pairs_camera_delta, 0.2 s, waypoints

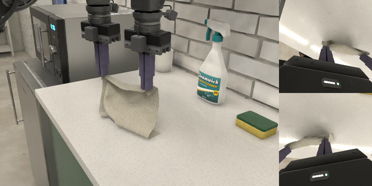R 20 -22 730, 0 90 43, 78 26 -56, 2. L -109 -65 823, 0 91 42, 79 26 -56, 2. Camera 406, 2 -91 -40

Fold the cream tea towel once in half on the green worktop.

R: position x=-21 y=-20 z=-40 rotation rx=+6.3 ry=+1.7 rz=-4.7 grip=-2 | L: position x=-22 y=-20 z=-40 rotation rx=+6.3 ry=+2.1 rz=-4.6 grip=+2
